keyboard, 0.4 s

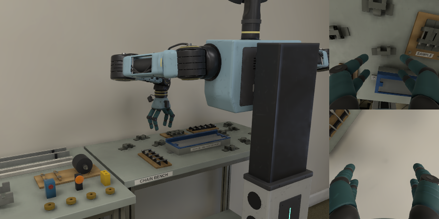R 254 233 1654, -76 33 56, -53 -82 -23, 112, tips 19 -66 131, 19 66 131, -19 66 131, -19 -66 131. L -15 391 1421, 0 100 0, 76 0 65, 61, tips 19 39 131, 19 -39 131, -19 -39 131, -19 39 131. Base. Camera 483, 0 22 98, 100 -1 0

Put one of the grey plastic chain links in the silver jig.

R> a11 f86 s115 k16 q9 l28
